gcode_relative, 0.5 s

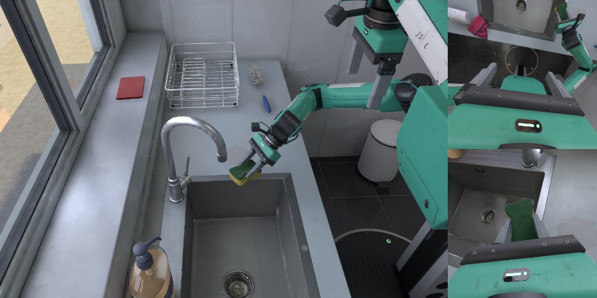R 619 -156 875, 64 26 -72, 38 -93 0, 46. L 420 62 1346, 0 0 -100, 0 -100 0, 110. Camera 702 608 1708, -1 -72 -69, -100 3 -2

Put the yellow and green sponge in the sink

T1 G91 G1 X-0.3 Y0.2 Z-0.8 A0.0 B0.0 C0.0 S44.6
